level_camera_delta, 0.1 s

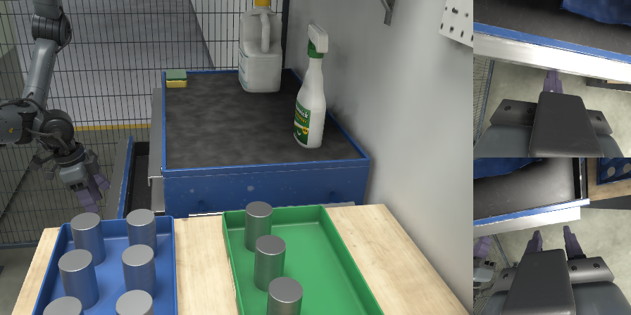R -335 609 871, 25 97 4, 15 0 -99, 45. L -379 705 1099, 59 80 9, 15 0 -99, 0. Camera 1430, 1 48 88, 100 -2 0

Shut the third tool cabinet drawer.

R501500500 L549500509501500496501
